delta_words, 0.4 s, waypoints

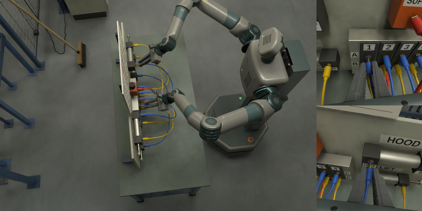R -174 1579 940, -71 70 -8, -11 0 99, 15. L -144 1691 696, -77 63 5, -11 -21 97, 15. Base. Camera 2715, -4 93 38, 100 4 0

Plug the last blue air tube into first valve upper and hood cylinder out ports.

R right 2 down 2 away 1 tipright 1 close 14 L right 2 cw 1 tipright 3 close 14 B501500500
